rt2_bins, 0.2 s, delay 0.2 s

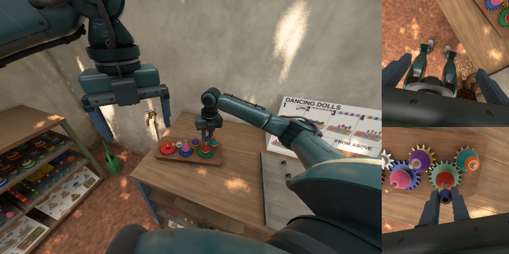R 487 -274 133, 0 0 -100, -22 -98 0, 20. L 352 -14 376, 0 0 -100, 0 -100 0, 110. Base. Camera 109 -33 550, 72 -30 -62, -39 -92 0

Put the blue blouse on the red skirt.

0 128 128 125 128 128 128 226 128 128 128 128 128 128 0 128 128 128
